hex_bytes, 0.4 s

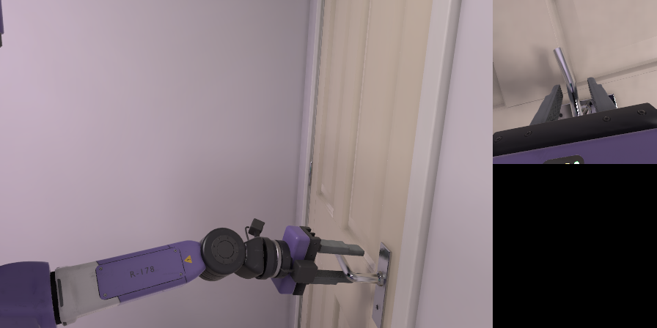R 206 296 604, 93 18 32, 21 -98 -6, 46. Camera 1319, 1 19 98, 100 -4 0

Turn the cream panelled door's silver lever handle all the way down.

7FA7FA83480080080094F
